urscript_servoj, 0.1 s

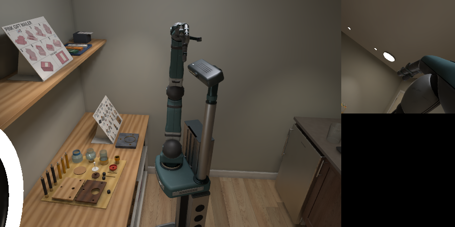R joints -72 -18 44 60 6, 133 280 1042, 21 82 -54, 25 49 84, 96, tips 15 -12 123, 24 105 124, 6 106 125. Torso joints 706. Base. Camera 454 1134 1252, -28 -84 -47, -96 29 4
servoj([-1.2518, -0.3134, 0.7698, 1.0425, 0.0990])
rq_move(0)
set_thumb([0.015, -0.012, 0.123])
set_index([0.024, 0.105, 0.124])
set_middle([0.006, 0.106, 0.125])
set_torso([0.706])
set_base([0.000, 0.000, 0.0000])

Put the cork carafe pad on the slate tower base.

servoj([-1.2246, -0.3089, 0.7786, 1.0417, 0.0969])
set_thumb([0.015, -0.011, 0.123])
set_middle([0.006, 0.105, 0.125])
set_base([0.000, 0.000, -0.0002])
